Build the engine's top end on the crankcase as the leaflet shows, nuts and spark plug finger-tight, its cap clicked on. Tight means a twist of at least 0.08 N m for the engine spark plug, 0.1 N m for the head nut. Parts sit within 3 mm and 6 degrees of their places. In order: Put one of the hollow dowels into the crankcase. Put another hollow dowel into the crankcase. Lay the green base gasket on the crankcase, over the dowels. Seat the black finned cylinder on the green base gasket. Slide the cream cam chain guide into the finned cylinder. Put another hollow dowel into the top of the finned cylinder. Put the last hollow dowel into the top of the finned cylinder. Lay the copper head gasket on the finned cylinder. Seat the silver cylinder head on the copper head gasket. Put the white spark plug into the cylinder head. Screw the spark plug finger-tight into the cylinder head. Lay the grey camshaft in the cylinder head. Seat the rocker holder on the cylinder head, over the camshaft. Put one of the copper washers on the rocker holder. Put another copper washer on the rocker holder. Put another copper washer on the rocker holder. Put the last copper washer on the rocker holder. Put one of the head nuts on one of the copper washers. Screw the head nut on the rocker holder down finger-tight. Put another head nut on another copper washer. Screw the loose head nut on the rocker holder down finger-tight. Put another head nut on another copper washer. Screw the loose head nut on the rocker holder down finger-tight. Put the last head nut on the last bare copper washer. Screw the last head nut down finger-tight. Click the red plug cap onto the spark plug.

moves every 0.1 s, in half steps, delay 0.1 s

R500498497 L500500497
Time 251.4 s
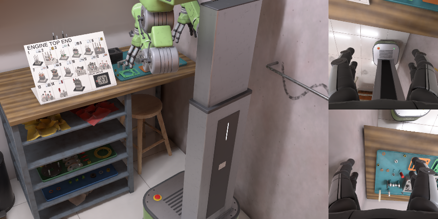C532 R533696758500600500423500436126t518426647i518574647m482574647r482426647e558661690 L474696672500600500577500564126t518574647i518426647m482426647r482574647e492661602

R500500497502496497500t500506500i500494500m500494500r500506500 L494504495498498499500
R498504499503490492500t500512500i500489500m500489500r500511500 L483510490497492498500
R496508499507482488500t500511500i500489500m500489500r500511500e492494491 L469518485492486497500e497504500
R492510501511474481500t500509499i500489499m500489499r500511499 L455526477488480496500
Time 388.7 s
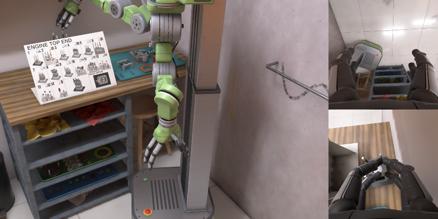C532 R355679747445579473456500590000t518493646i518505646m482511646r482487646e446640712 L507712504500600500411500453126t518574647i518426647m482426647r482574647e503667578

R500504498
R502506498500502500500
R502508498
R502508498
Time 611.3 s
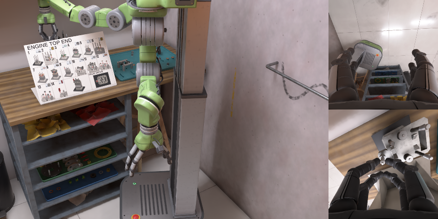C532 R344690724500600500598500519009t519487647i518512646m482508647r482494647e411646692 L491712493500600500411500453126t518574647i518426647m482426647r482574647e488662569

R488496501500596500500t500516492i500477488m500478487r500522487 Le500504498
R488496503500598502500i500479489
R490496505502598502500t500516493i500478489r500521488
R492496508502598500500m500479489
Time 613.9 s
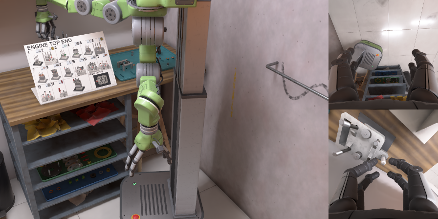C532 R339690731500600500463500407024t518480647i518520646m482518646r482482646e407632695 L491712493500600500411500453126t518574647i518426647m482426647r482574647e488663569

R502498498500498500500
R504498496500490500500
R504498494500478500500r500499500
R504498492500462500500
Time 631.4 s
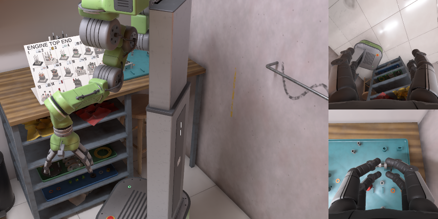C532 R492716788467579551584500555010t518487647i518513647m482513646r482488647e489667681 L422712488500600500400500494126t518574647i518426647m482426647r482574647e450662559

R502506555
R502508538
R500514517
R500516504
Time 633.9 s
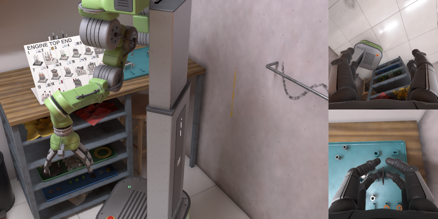C532 R493726799468579552585500553010t518487647i518513647m482513646r482488646e492666693 L422712488500600500400500494126t518574647i518426647m482426647r482574647e450662559

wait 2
Rt500505500i500495500m500496501r500504501
Rm500496500
Rt500505500i500495500m500495500r500504500
Rt500505500i500494500m500494500r500506500
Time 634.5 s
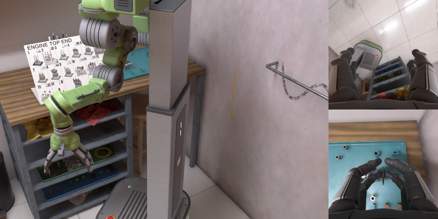C532 R493726799468579552585500553004t518491647i518510647m482511647r482490647e492666693 L422712488500600500400500494126t518574647i518426647m482426647r482574647e450662559

Rt500504500m500495500r500501500
Rt500503499i500495498m500495498r500506498
Rt500511493i500483490m500483490r500519490
Rt500521486i500470479m500470479r500532479
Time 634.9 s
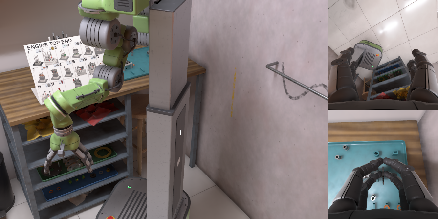C532 R493726799468579552585500553000t518494647i518507648m482508648r482491648e492666693 L422712488500600500400500494126t518574647i518426647m482426647r482574647e450662559

Rt500527481i500462471m500462471r500540470
Rm500463472
Rt500526483i500464473
R499492498
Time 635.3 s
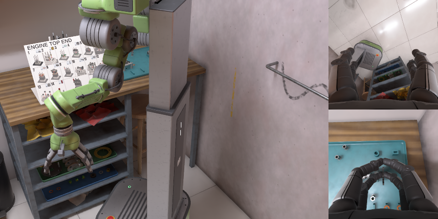C532 R493726799468579552585500553000t518496645i518505645m482506645r482493646e492666693 L422712488500600500400500494126t518574647i518426647m482426647r482574647e450662559

R499486498
R499474498
R501462497r500539472
R488456498m500464473
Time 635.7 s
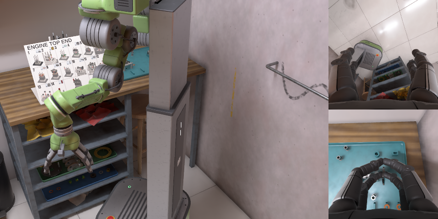C532 R493724799468579552585500553000t518496645i518505645m482506645r482493646e492666692 L422712488500600500400500494126t518574647i518426647m482426647r482574647e450662559

R468456495501498502500m500464474
R441458491499496503500r500539471
R419462487495494504500
R402464481495492504500
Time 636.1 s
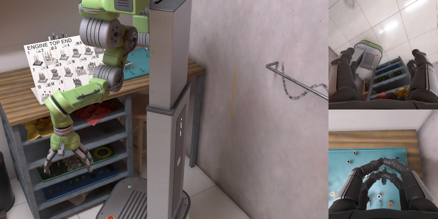C532 R486715798467579552584500554000t518496645i518505645m482505645r482492646e489664690 L422712488500600500400500494126t518574647i518426647m482426647r482574647e450662559

R394466475495492504500
R389466469493494505500
R389466464493496505500
R391464463493496505500
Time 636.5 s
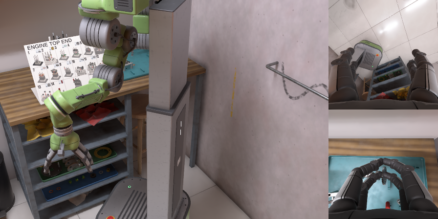C532 R464709793463580547581504558000t518496645i518505645m482505645r482492646e481663687 L422712488500600500400500494126t518574647i518426647m482426647r482574647e450662559

R392462461493496505500
R393460463493498505500
R393458463
R394454465495498504500
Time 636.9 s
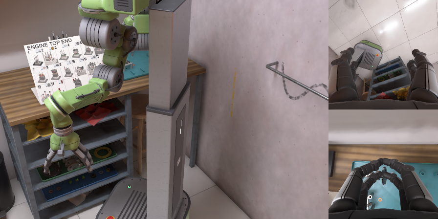C532 R441701786460581543580509559000t518496645i518505645m482505645r482492646e474661683 L422712488500600500400500494126t518574647i518426647m482426647r482574647e450662559

R394454465496498506500
R392452467
R394454466498498505500
R395454464498496507500
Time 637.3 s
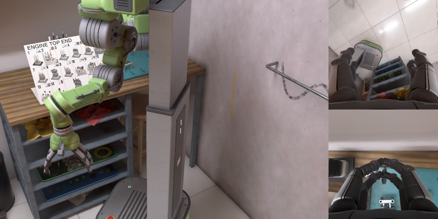C532 R418692779458581541580512559000t518496645i518505645m482505645r482492646e467657681 L422712488500600500400500494126t518574647i518426647m482426647r482574647e450662559

R396458459498496507500e465492499 Le500498500
R401462455498496505500
R408466452498496505500
R424474455500496504500
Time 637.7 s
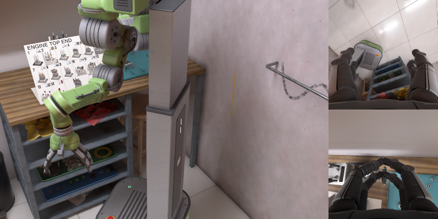C532 R395684771454580539578515561000t518496645i518505645m482505645r482492646e459655680 L422712488500600500400500494126t518574647i518426647m482426647r482574647e450662559

R437484456
R450490460
R457494461
R462496463
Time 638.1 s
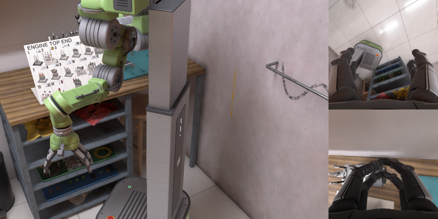C532 R381681762452579538577516562000t518496645i518505645m482505645r482492646e454653678 L422712488500600500400500494126t518574647i518426647m482426647r482574647e450662559

R463498467
R467496470
R469496469
R469496469
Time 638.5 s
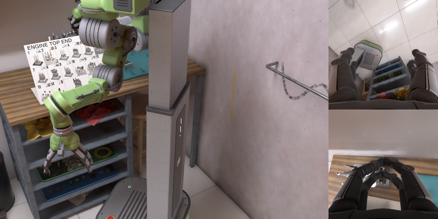C532 R372681755452579538577516562000t518496645i518505645m482505645r482492646e451653676 L422712488500600500400500494126t518574647i518426647m482426647r482574647e450662559

R467496470
R470496473
R476498477
R485498484
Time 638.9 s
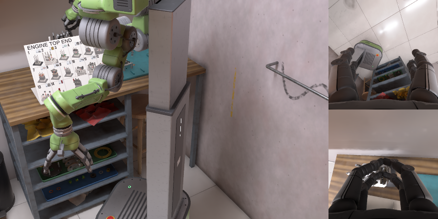C532 R365681749452579538577516562000t518496645i518505645m482505645r482492646e448653674 L422712488500600500400500494126t518574647i518426647m482426647r482574647e450662559

hold
hold
hold
hold
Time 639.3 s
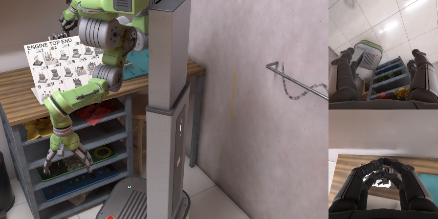C532 R363681747452579538577516562000t518496645i518505645m482505645r482492646e447653673 L422712488500600500400500494126t518574647i518426647m482426647r482574647e450662559

hold
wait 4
R504498499498502505500
R506500500497502508500
R507500502496502506500
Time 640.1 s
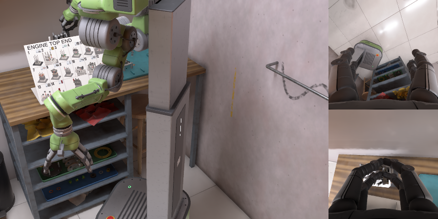C532 R363681748451579538577518562000t518496645i518505645m482505645r482492646e448653673 L422712488500600500400500494126t518574647i518426647m482426647r482574647e450662559

R507500502497502503500
R504502499499502503500
R501506497
R501506497
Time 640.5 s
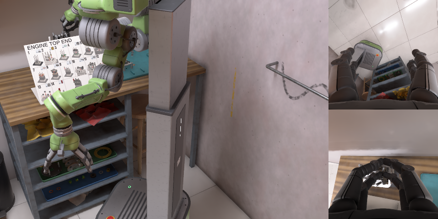C532 R364682748450578538577521560000t518496645i518505645m482505645r482492646e449654673 L422712488500600500400500494126t518574647i518426647m482426647r482574647e450662559

R502506499
R504504499
R504504499
hold
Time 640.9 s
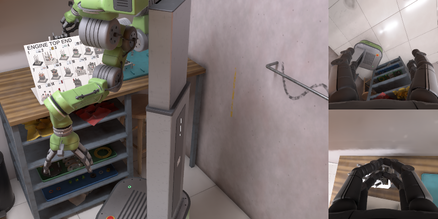C532 R364684748450578538577521560000t518496645i518505645m482505645r482492646e449655673 L422712488500600500400500494126t518574647i518426647m482426647r482574647e450662559

R501498497
hold
hold
hold
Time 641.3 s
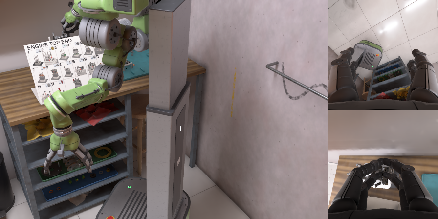C532 R364685748450578538577521560000t518496645i518505645m482505645r482492646e449655673 L422712488500600500400500494126t518574647i518426647m482426647r482574647e450662559

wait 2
R502502499
R502508499
R504508499
R503504497
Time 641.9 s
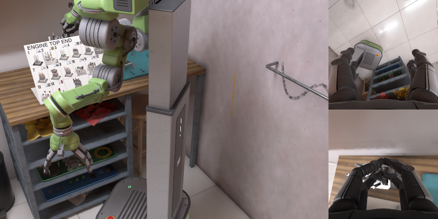C532 R364686748450578538577521560000t518496645i518505645m482505645r482492646e449656673 L422712488500600500400500494126t518574647i518426647m482426647r482574647e450662559

R501502497
R501502497
R501500497
R500498496
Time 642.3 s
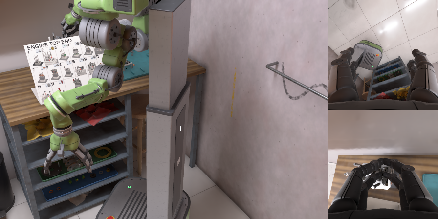C532 R364687748450578538577521560000t518496645i518505645m482505645r482492646e449656672 L422712488500600500400500494126t518574647i518426647m482426647r482574647e450662559

R500498496
R500498496
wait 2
Rt500523485i500467476m500467477r500536474
Rt500511493i500481488m500481489r500522487
Rt500497500i500500499m500500499r500503498
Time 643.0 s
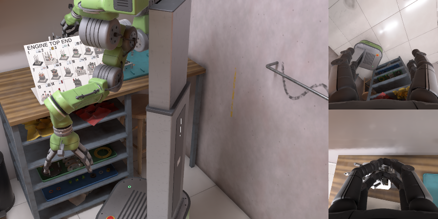C532 R363687748450578538577521560000t518496645i518505645m482506645r482492646e449656672 L422712488500600500400500494126t518574647i518426647m482426647r482574647e450662559

Rt500492501i500508501m500507501r500495500
Rm500507502r500495500
Rm500506501r500495500
R502496499m500503501
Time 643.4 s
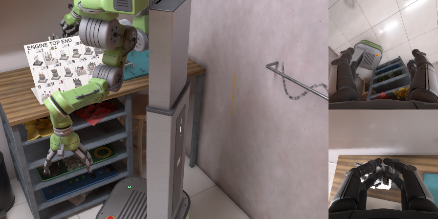C532 R363687747449578538577521560005t518489646i518510646m482511646r482489646e449656672 L422712488500600500400500494126t518574647i518426647m482426647r482574647e450662559

R502490499m500500501r500499500
R502480499m500499500
R502472499r500501500
R502470499
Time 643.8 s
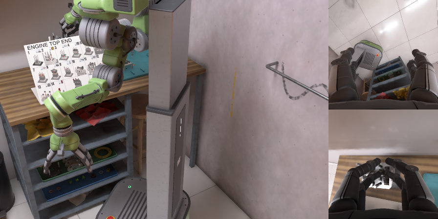C532 R363685747449578538577521560010t518487646i518513646m482514647r482487646e449655672 L422712488500600500400500494126t518574647i518426647m482426647r482574647e450662559

R502472499
R502480499
R502490499
hold
